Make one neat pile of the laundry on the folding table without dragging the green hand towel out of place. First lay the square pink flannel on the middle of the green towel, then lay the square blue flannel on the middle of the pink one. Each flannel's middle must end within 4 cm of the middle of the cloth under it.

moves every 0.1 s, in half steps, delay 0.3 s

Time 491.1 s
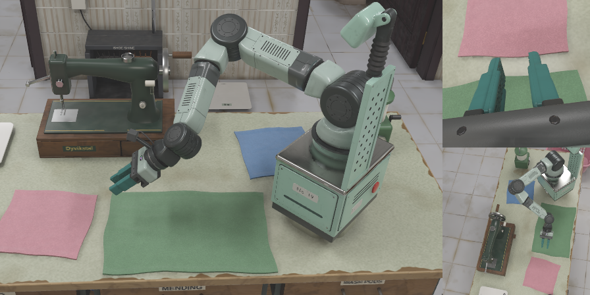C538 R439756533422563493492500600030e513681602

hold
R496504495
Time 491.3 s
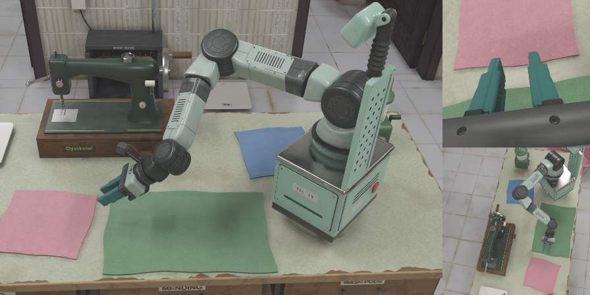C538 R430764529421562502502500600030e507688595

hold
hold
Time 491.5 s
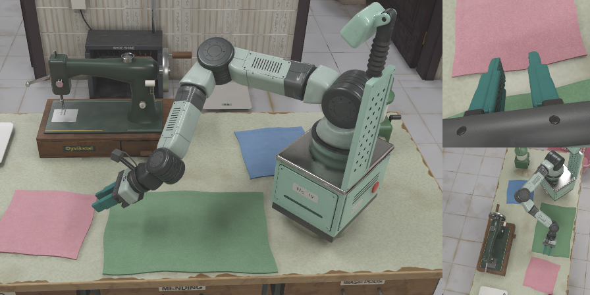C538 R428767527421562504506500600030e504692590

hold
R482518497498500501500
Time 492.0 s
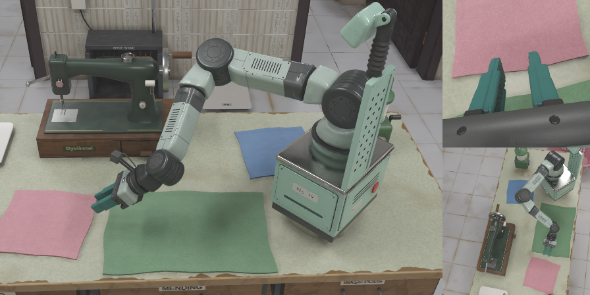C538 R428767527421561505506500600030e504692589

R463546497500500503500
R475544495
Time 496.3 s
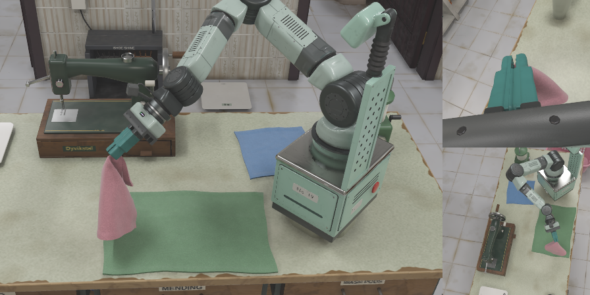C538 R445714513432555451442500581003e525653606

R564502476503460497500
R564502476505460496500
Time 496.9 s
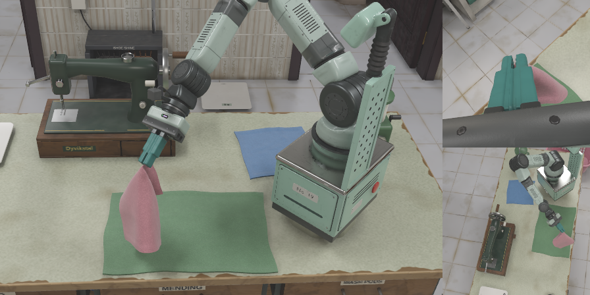C538 R465714505460558429413501549003e534634597

R564506479507460496500
R558506481507464499500
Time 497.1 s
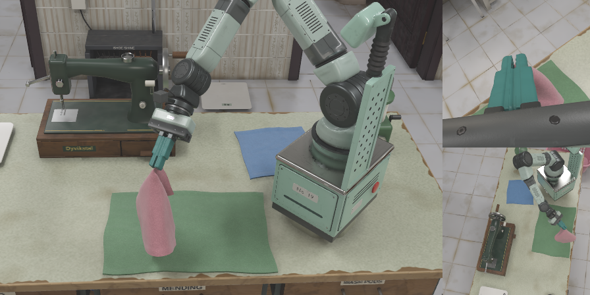C538 R472715503471560425407501536003e535629591

R552504484506468500500
R542502487504474499500
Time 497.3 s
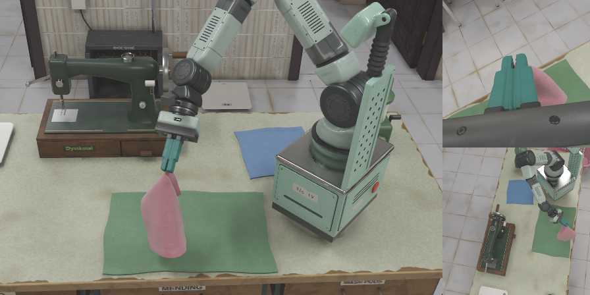C538 R478715501483562423403501523003e536626586

R530502492503480497500
R514502495502488499500
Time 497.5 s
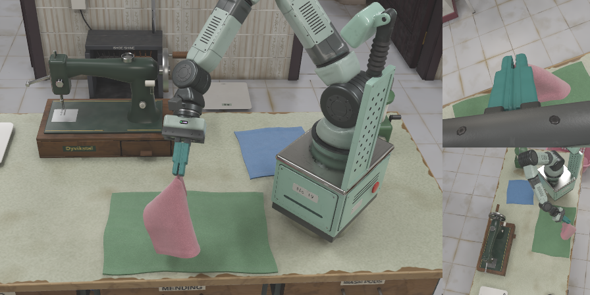C538 R485716499493564423400501509003e536624583

hold
R500500500
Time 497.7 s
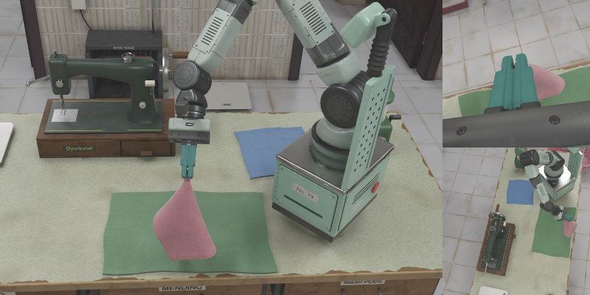C538 R490716497501565424400501500003e536623581

hold
hold
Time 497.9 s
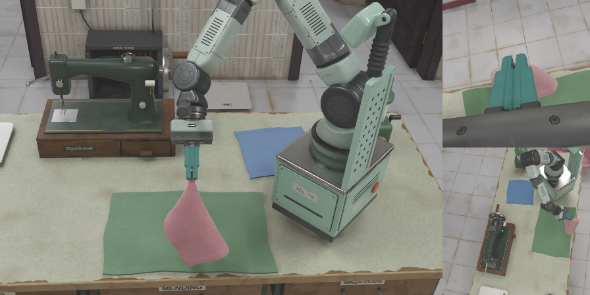C538 R491716497505566425400501495003e535623579

hold
hold
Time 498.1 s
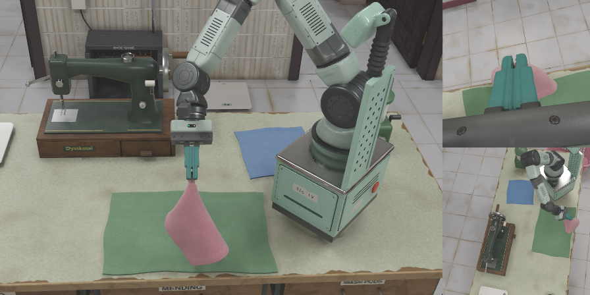C538 R491716497505566425400501495003e535623579

hold
hold
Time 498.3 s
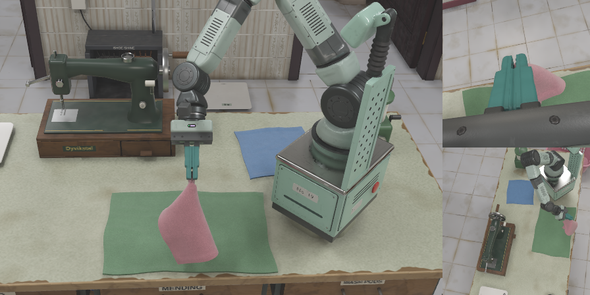C538 R491716497505566425400501495003e535623580

hold
hold
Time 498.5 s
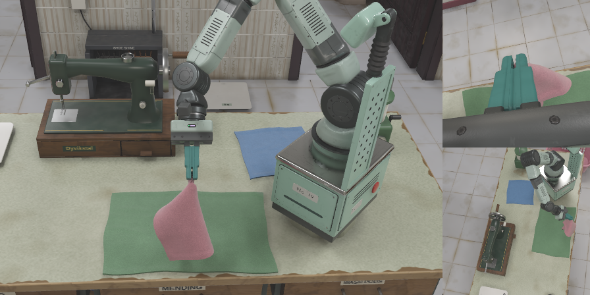C538 R491716497505566425400501495003e535623580

hold
hold
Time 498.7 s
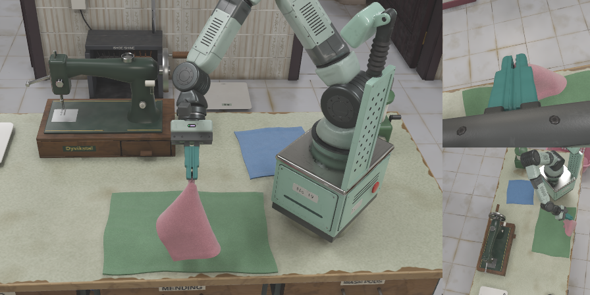C538 R491716497505566425400501495003e535623580

hold
hold
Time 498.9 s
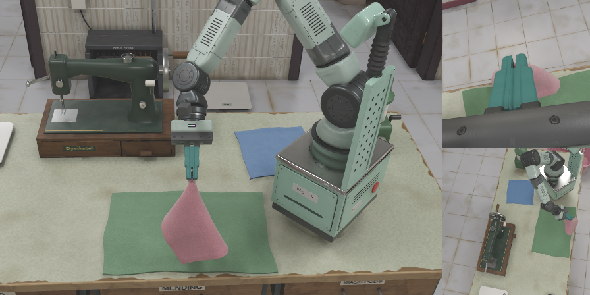C538 R491716497505566425400501495003e535623580

hold
hold
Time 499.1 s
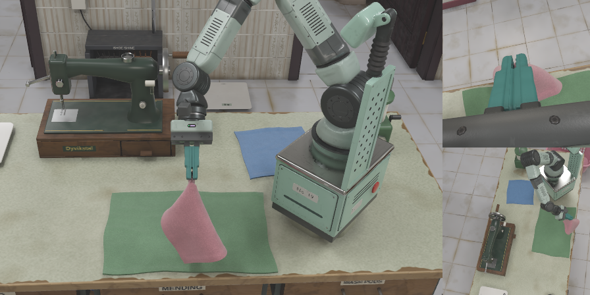C538 R491716497505566425400501495003e535623580

hold
hold
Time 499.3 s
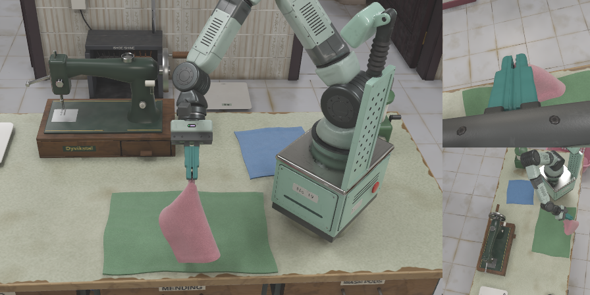C538 R491716497505566425400501495003e535623580

hold
hold
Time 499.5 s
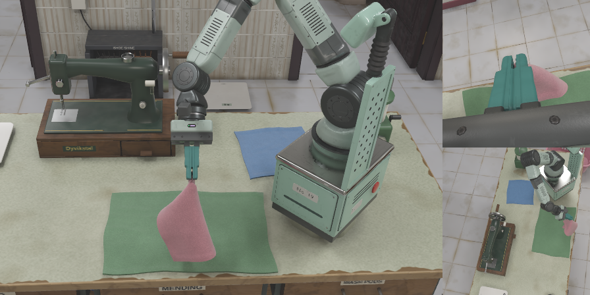C538 R491716497505566425400501495003e535623580

hold
hold
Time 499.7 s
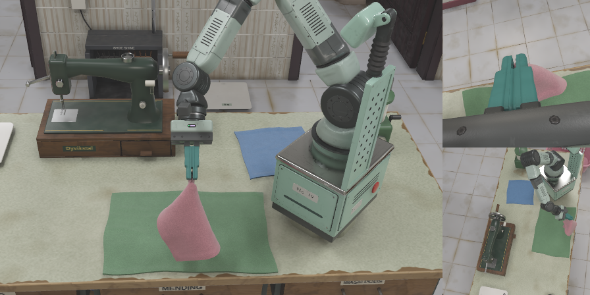C538 R491716497505566425400501495003e535623580

hold
hold
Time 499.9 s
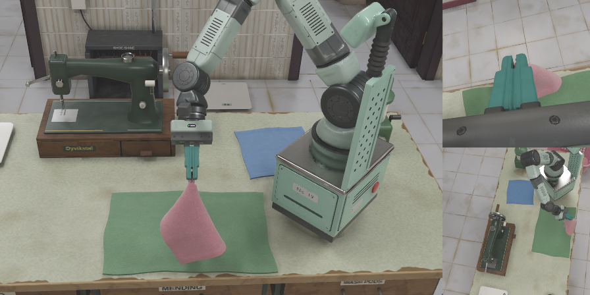C538 R491716497505566425400501495003e535623580

hold
hold
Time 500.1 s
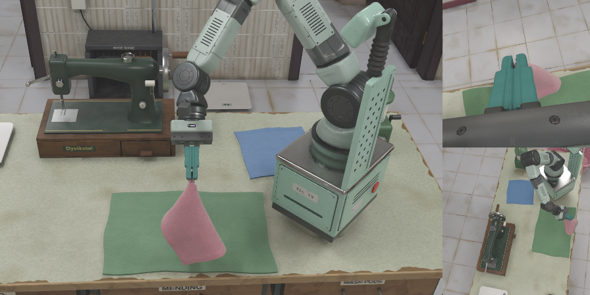C538 R491716497505566425400501495003e535623580

hold
hold
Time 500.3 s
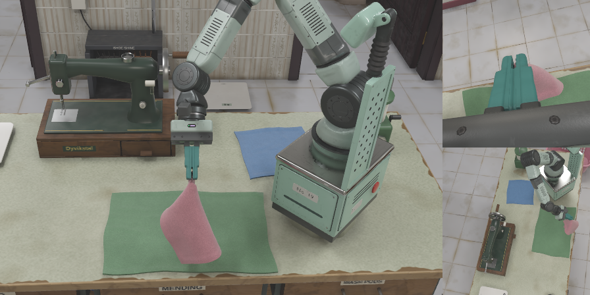C538 R491716497505566425400501495003e535623580

hold
hold
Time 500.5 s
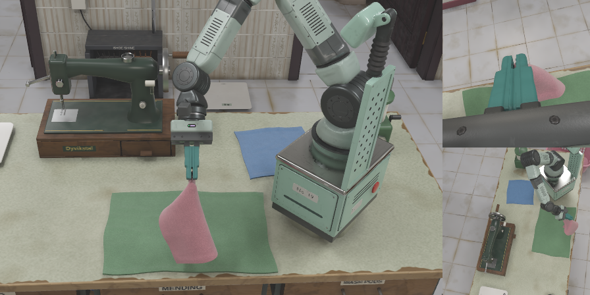C538 R491716497505566425400501495003e535623580

hold
hold
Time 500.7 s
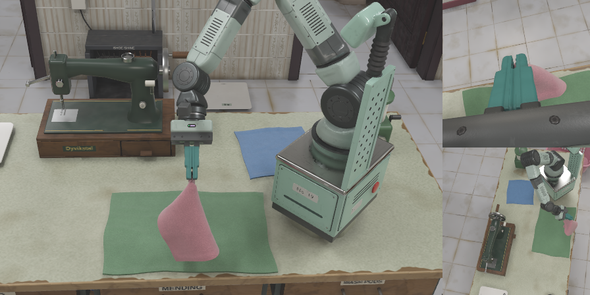C538 R491716497505566425400501495003e535623580

hold
hold
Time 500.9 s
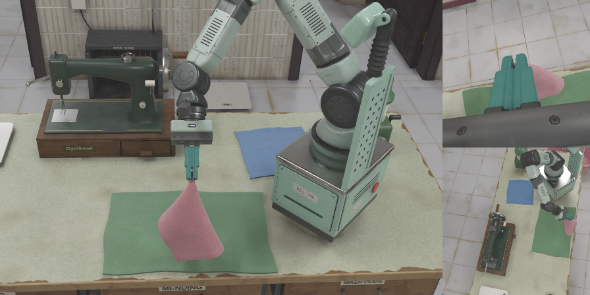C538 R491716497505566425400501495003e535623580

hold
hold
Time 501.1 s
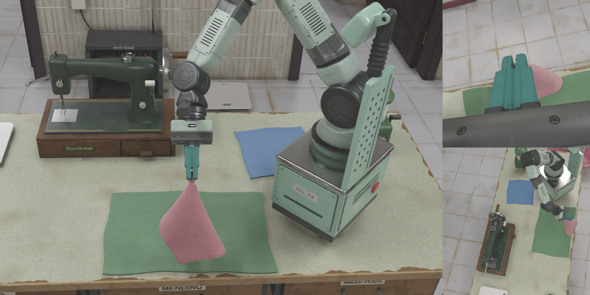C538 R491716497505566425400501495003e535623580

hold
hold
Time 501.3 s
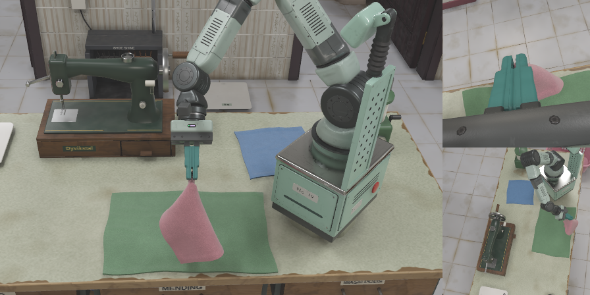C538 R491716497505566425400501495003e535623580

hold
hold
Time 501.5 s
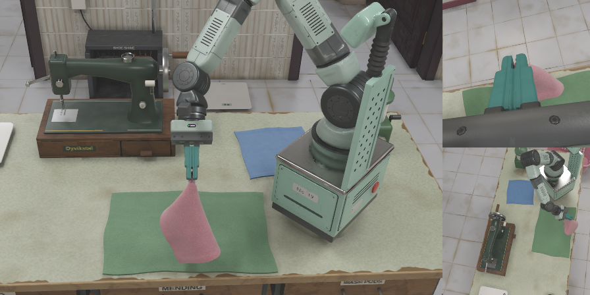C538 R491716497505566425400501495003e535623580

hold
R501520507
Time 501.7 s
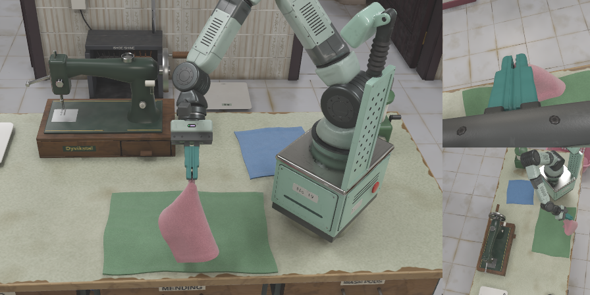C538 R491716497505566425400501495003e535623580

R502544517
R501558526500502503500
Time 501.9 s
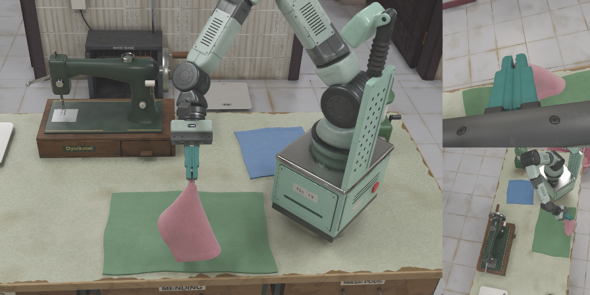C538 R491716497505566425400501495003e535623580

R501564534
R500564545501504502500
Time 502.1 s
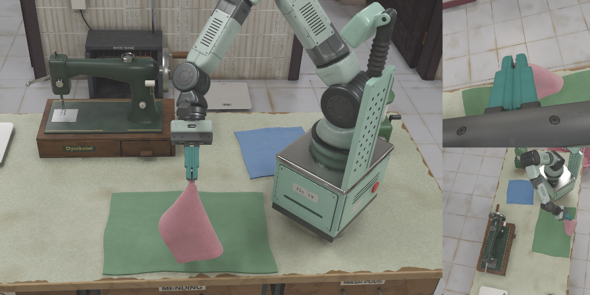C538 R491718497505566425400501495003e534624580

R498562552500508500500
R497558558500510500500
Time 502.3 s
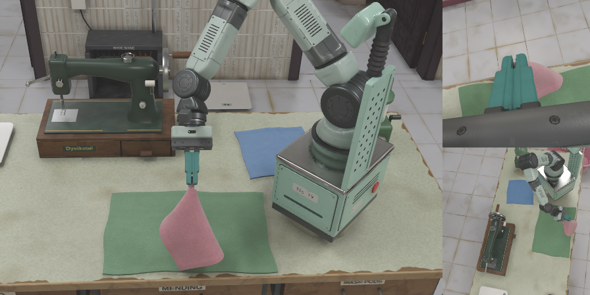C538 R492724500504566425400501495003e531628584

R497556558500508500500
R496554556503508500500
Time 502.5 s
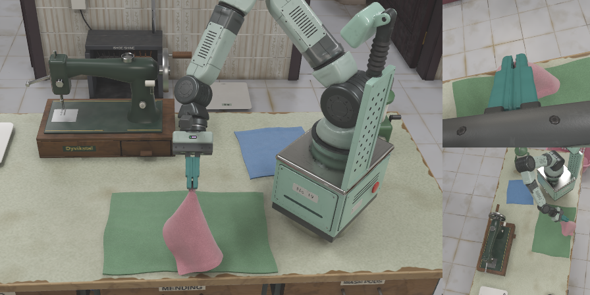C538 R491731504503566425400500497003e529632588

R496554556503510500500
R496556556503512500500
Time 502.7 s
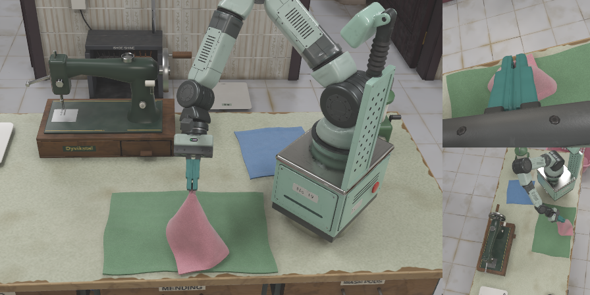C538 R491737510500565424400500501003e528637594

R496554554500510500500
R496554556500510500500e511552552
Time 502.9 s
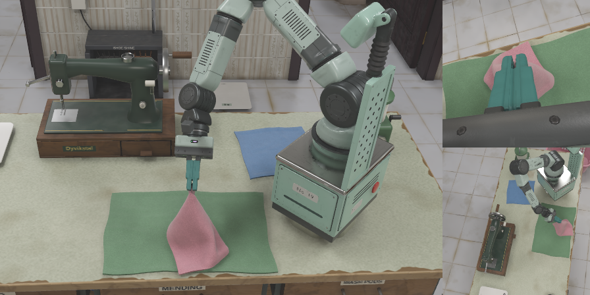C538 R491741515498566424400500503003e528641598

R496552554500512500500e514550549
R497552551500514500500
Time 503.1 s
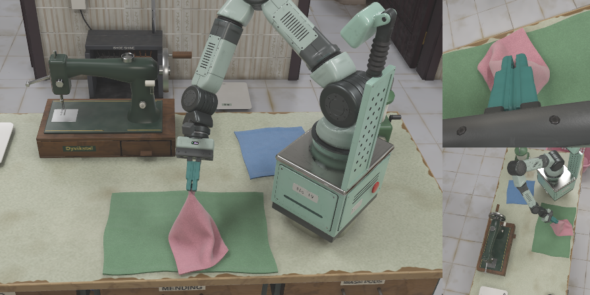C538 R490749522494566425400500507003e528646603

R497554551500514500500
R497552551500512500500
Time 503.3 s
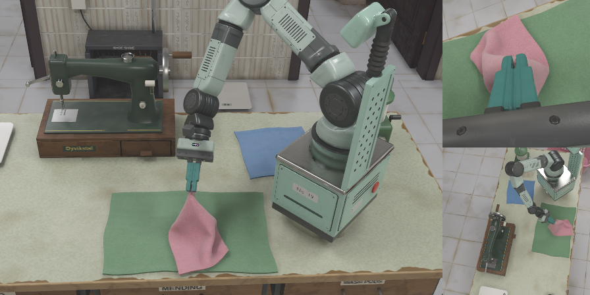C538 R490754528492566425401500511003e529651608

R497552551502514499500
R495552549502514499500
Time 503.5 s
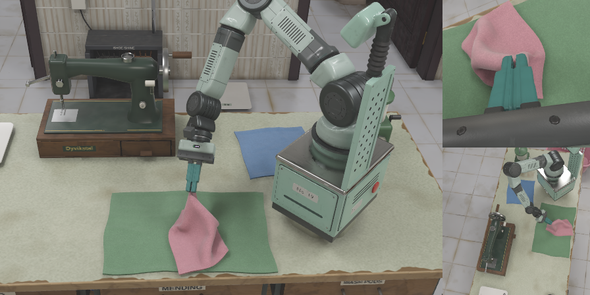C538 R490759532489566426401500514003e531656613

R497550548500514500500
R497540540501512502500
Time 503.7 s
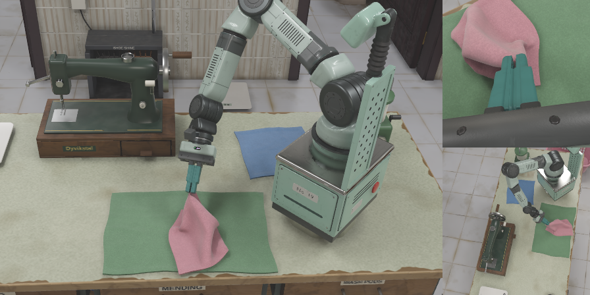C538 R489764538486566426402500519003e532661617

R499532530501508502500
R499518517
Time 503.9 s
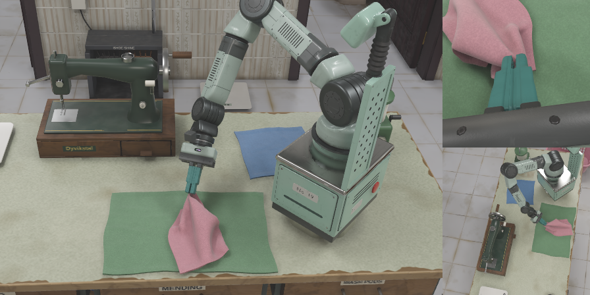C538 R489771544482566427403500525003e534666621

R500506506500502500500
R500500500
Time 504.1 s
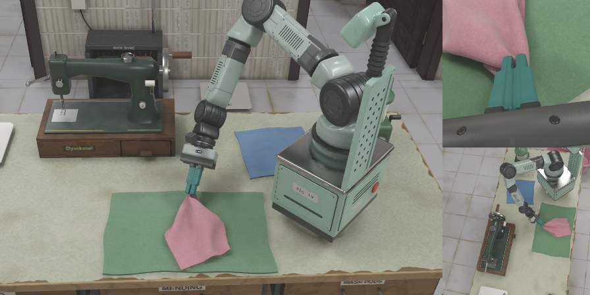C538 R489776549478566428404500529003e536671624

hold
hold
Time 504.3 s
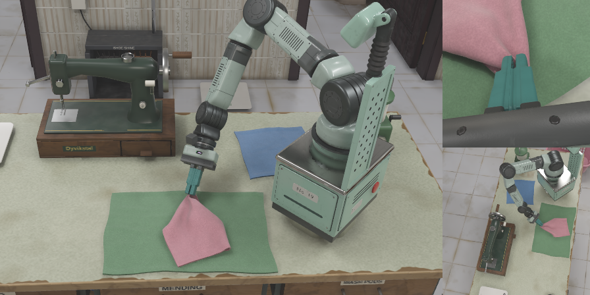C538 R488778551477566429405500530003e537673625

R500500500500500500527
hold
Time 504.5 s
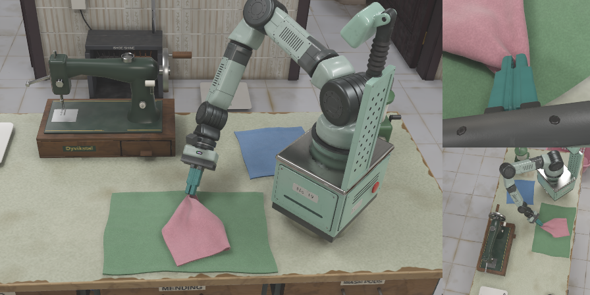C538 R488778551477566429405500531003e537673625

hold
hold
R500496500
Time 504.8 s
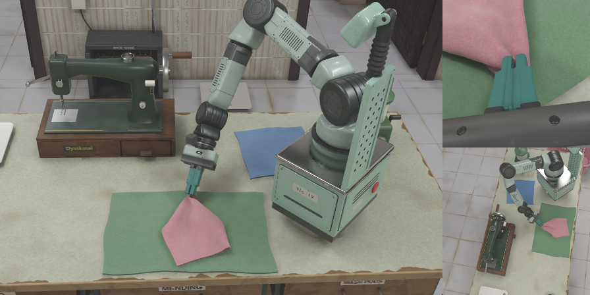C538 R488778551477566429405500531008e537673625

R501474504502502499500
R502446511502504499500
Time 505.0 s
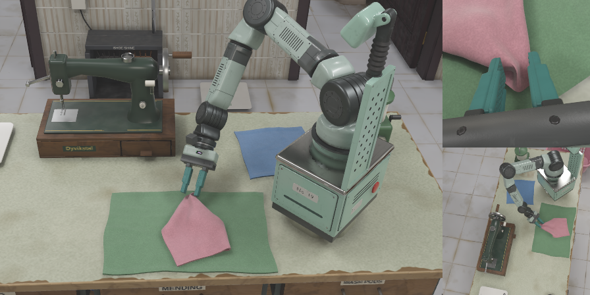C538 R488778551477566429405500531030e537673625

R504420520502506499500
R508406525502506499500
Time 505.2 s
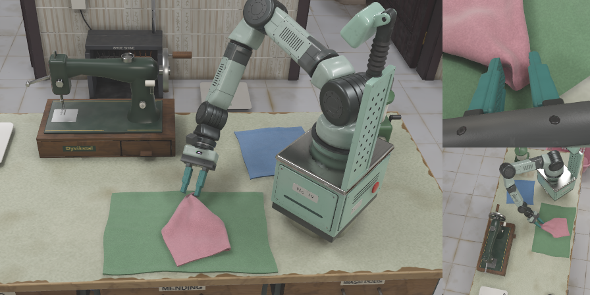C538 R488778551477566429405500531030e537673625

R519408537502510499500
R530420553502516499500
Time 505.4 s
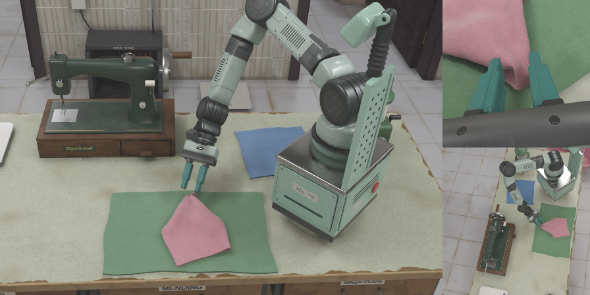C538 R489775551477567430405500531030e539667624

R543450571502524499500
R554476583502528499500
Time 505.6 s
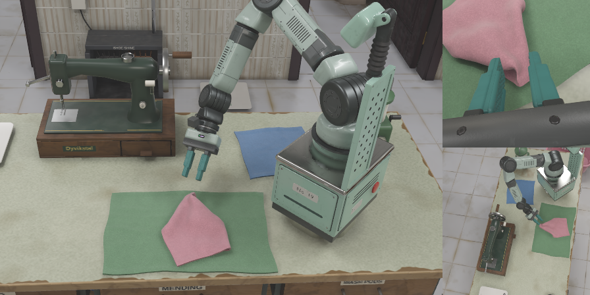C538 R489766554475567430406500534030e543657623

R561494588502530499500
R565502587502530499500
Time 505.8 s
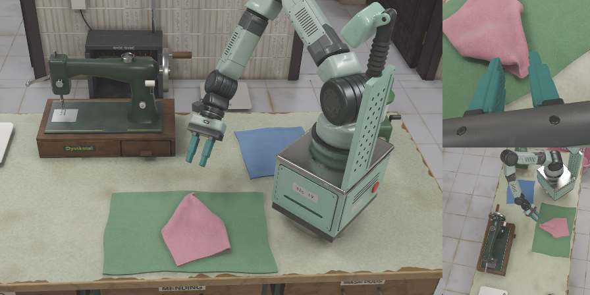C538 R492754560471568433408500539030e551647622

R565510584502530499500e605506523
R567518583502532499500e605510520
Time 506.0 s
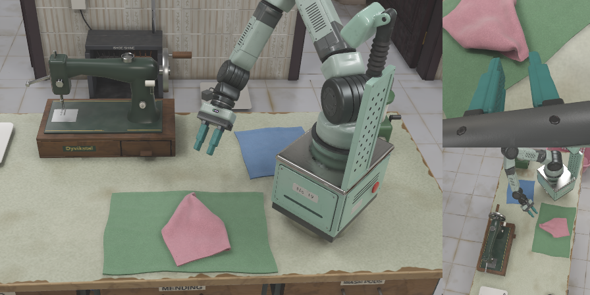C538 R498751569465569437413500549030e561643624

R569524576503530497500e597514514
R571530576503530497500e593516506
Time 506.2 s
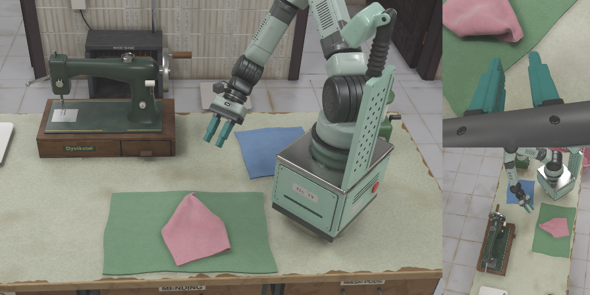C538 R505751578458569441419500558030e572642626

R573534572502530496500e589520505
R575538567503530495500
